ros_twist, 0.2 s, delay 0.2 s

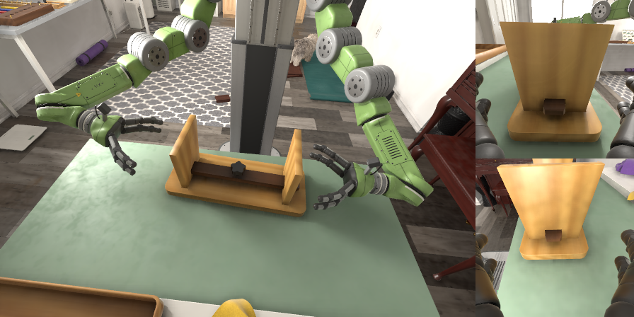R 554 -265 115, 0 93 -37, 100 0 0, 126, tips 18 -87 138, 18 87 139, -18 87 139, -18 -86 139. L 555 212 102, 0 -100 0, -100 0 0, 126, tips 18 91 135, 18 -91 136, -18 -91 136, -18 91 136. Base. Camera 961 48 572, -67 -8 -74, -16 99 4

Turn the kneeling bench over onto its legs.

right_twist: {linear: {x: 0.000, y: 0.000, z: 0.000}, angular: {x: 0.00, y: 0.00, z: 0.00}}
right_gripper: {position: 0.126}
right_thumb: {thumb_x: 0.000, thumb_y: 0.000, thumb_z: 0.000}
right_index: {index_x: 0.000, index_y: 0.000, index_z: 0.000}
right_middle: {middle_x: 0.000, middle_y: 0.000, middle_z: 0.000}
right_ring: {ring_x: 0.000, ring_y: 0.000, ring_z: 0.000}
left_twist: {linear: {x: 0.000, y: 0.002, z: -0.002}, angular: {x: 0.00, y: 0.00, z: 0.00}}
left_gripper: {position: 0.126}
left_thumb: {thumb_x: 0.000, thumb_y: 0.000, thumb_z: 0.000}
left_index: {index_x: 0.000, index_y: 0.000, index_z: 0.000}
left_middle: {middle_x: 0.000, middle_y: 0.000, middle_z: 0.000}
left_ring: {ring_x: 0.000, ring_y: 0.000, ring_z: 0.000}
cmd_vel: {linear: {x: 0.000, y: 0.000}, angular: {z: 0.00}}
